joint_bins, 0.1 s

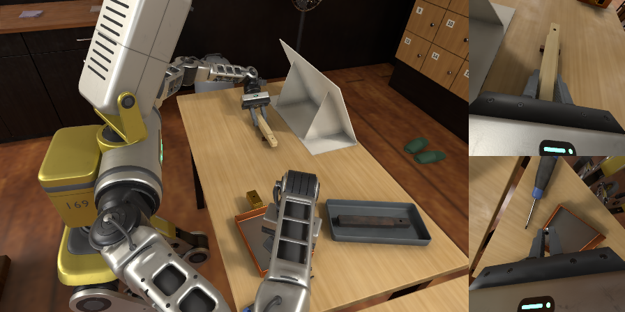R joints 105 57 -98 123 -81 90 -172, 363 -208 113, 0 0 -100, -84 54 0, 10. L joints 71 64 -89 49 -32 88 -110, 466 405 21, 8 -82 -57, -100 -10 0, 29. Torso joints 284. Base. Camera 177 -550 732, 14 73 -67, 98 -18 1

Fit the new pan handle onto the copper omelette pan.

128 128 128 128 128 128 128 17 130 129 129 130 127 129 131 1 128 128 128 128
